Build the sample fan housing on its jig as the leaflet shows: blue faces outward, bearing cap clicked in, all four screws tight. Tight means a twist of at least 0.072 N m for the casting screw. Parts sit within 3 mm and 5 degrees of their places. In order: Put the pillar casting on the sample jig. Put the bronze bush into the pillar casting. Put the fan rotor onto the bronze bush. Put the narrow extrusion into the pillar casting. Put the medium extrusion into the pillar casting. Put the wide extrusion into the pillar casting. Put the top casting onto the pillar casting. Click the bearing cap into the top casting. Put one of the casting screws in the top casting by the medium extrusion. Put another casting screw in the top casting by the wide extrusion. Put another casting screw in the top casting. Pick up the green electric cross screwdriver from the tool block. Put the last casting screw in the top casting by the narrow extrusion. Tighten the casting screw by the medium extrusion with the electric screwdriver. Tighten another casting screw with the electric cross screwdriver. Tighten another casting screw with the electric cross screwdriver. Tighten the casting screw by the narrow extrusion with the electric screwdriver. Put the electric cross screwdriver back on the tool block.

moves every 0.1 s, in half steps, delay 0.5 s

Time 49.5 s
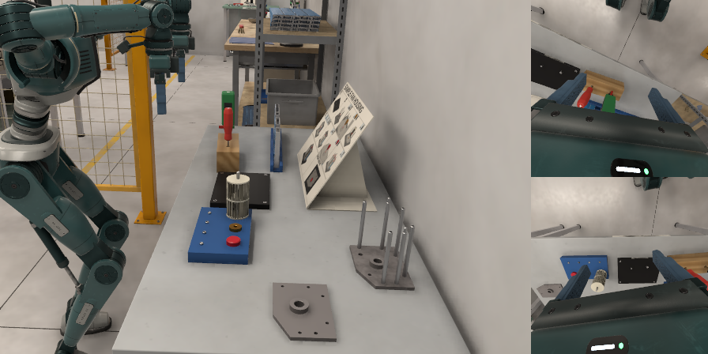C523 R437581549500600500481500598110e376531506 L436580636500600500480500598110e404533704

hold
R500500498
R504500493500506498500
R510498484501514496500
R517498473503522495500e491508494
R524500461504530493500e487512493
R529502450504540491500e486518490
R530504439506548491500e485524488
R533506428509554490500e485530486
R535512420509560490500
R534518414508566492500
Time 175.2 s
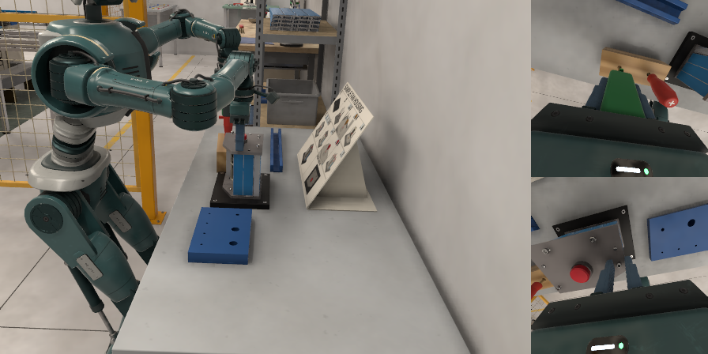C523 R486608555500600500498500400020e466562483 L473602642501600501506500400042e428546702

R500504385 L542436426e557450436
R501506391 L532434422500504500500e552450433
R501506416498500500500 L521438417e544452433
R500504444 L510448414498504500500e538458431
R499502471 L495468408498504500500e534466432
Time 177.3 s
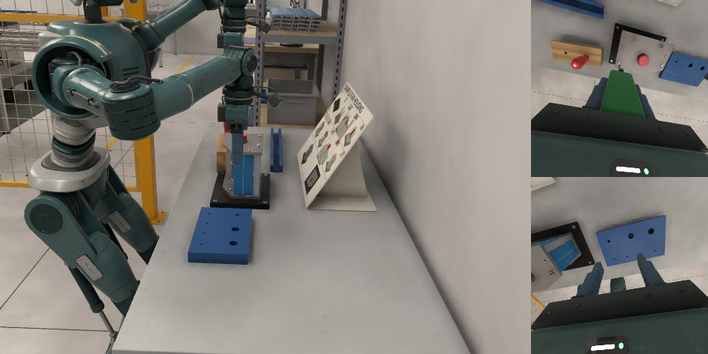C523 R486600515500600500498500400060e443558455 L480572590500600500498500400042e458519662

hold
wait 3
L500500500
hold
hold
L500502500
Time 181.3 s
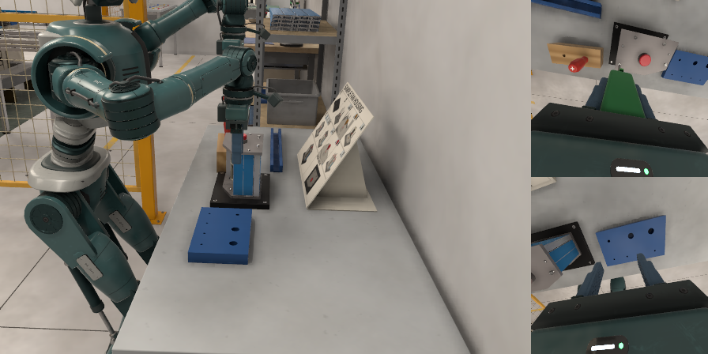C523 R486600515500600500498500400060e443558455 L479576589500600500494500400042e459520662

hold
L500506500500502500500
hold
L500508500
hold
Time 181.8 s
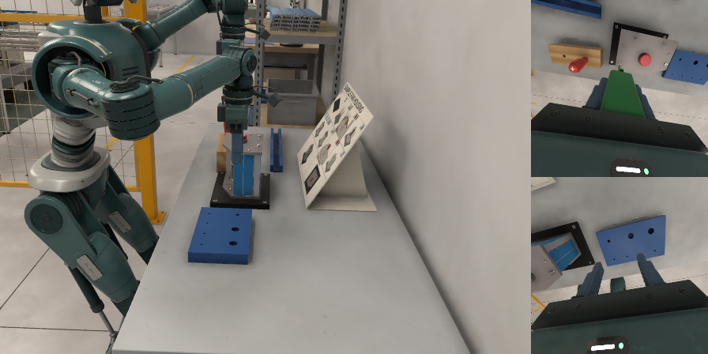C523 R486600515500600500498500400060e443558455 L479576589500600500493500400042e459520662

L500508500500502502500
hold
L500498500500500500500
hold
hold
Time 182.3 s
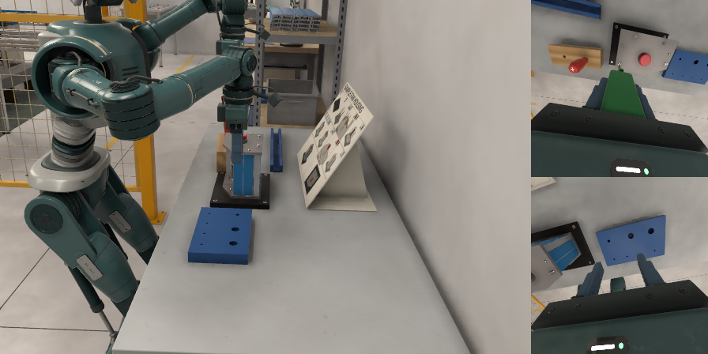C523 R486600515500600500498500400060e443558455 L479576589501600500493500400042e459520662

hold
hold
L500486500
L502474499
L509456496
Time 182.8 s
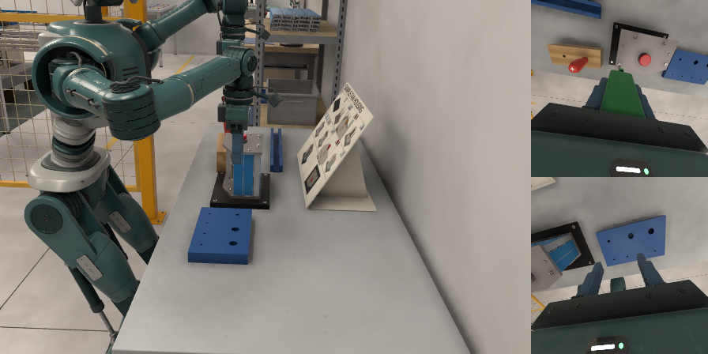C523 R486600515500600500498500400060e443558455 L479576589500600500493500400042e459520662

L519452490500498500500
L544458482500496500500
L568474474500494500500
L575502472500494500500
L567524474500494500500
L544532482
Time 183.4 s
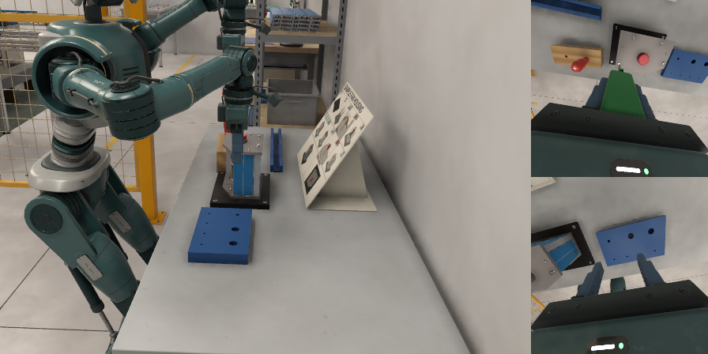C523 R486600515500600500498500400060e443558455 L481570589500600500493500400042e458518660

L523528491
L507516498
hold
hold
hold
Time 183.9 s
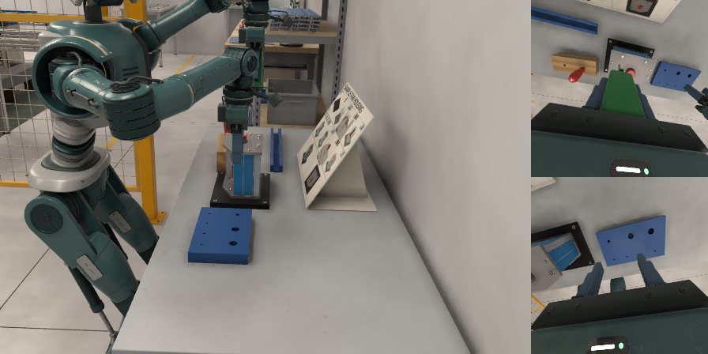C523 R486600515500600500498500400060e443558455 L496568583499600500497500400042e463520650

L498506500
L498512501
L500514502
L500510500
hold
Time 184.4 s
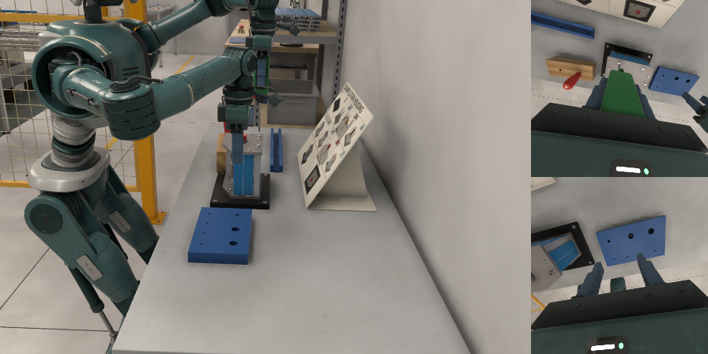C523 R486600515500600500498500400060e443558455 L499572582500600500498500400042e465522649

L500500500
hold
hold
L500502500
L498508500
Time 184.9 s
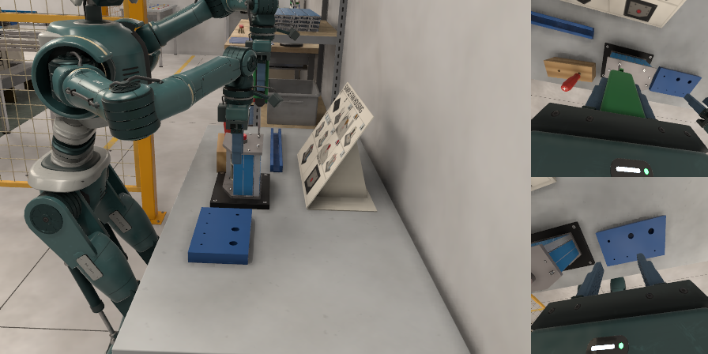C523 R486600515500600500498500400060e443558455 L499575582500600500498500400042e465523649

L498512500
L500514500
hold
L500516500
L500516500500502500500
hold
L502516500500502502500
hold
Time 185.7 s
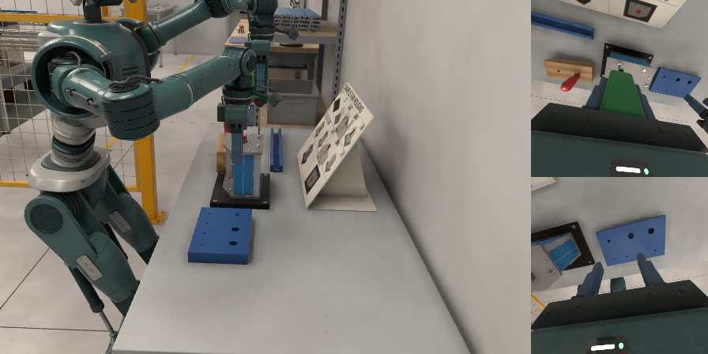C523 R486600515500600500498500400060e443558455 L498575582501600500498500400042e465523650

hold
hold
L500514500500502500500
hold
L500516500
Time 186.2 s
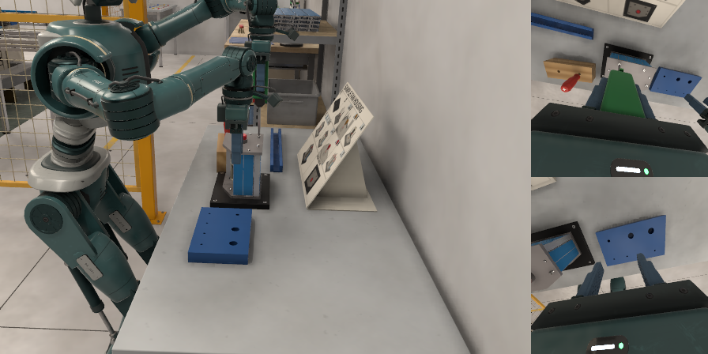C523 R486600515500600500498500400060e443558455 L499575582501600500497500400042e465523650

hold
L500514500501502502500
hold
L500514500
hold
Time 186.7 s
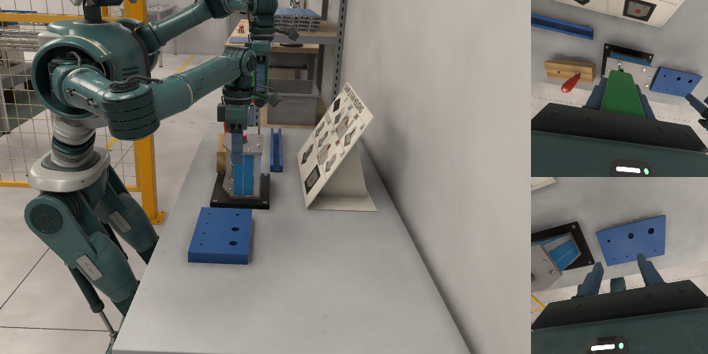C523 R486600515500600500498500400060e443558455 L498575582501600500496500400042e465523650

hold
hold
hold
L500510500
hold
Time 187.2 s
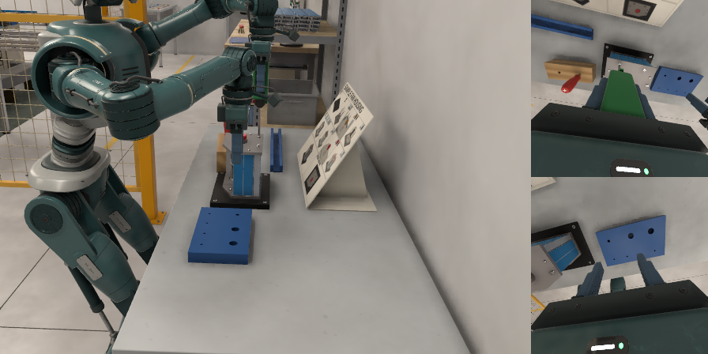C523 R486600515500600500498500400060e443558455 L499575582500600500495500400042e465524650

L500508500500502500500
hold
hold
hold
L500508500
